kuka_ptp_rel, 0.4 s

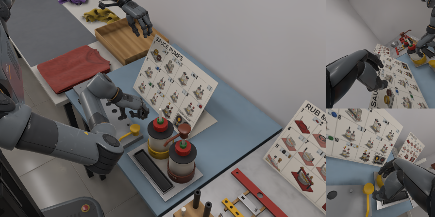R joints 49 23 -89 99 14 -89 112, 471 51 1006, 0 0 -100, 96 -27 0, 55, tips 17 11 123, 27 83 125, 6 82 125, -13 41 66. L joints 48 85 -56 88 148 -47 -73, 599 313 1201, 18 -33 -93, -46 80 -37, 40, tips 16 -18 124, 26 -75 125, 6 -75 125, -13 -40 67. Torso joints 897. Base. Camera 293 -784 1967, 23 63 -74, 94 -35 0

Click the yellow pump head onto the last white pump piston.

R: PTP_REL {A1 -0.91, A2 -1.26, A3 -1.96, A4 -4.19, A5 -1.20, A6 3.27, A7 1.20}
R: GRIP(54.3)
L: PTP_REL {A1 -0.08, A2 -0.20, A3 -0.03, A4 -0.21, A5 -0.03, A6 0.00, A7 -0.15}
L: GRIP(40.4)
SET_torso({t1 1.5})
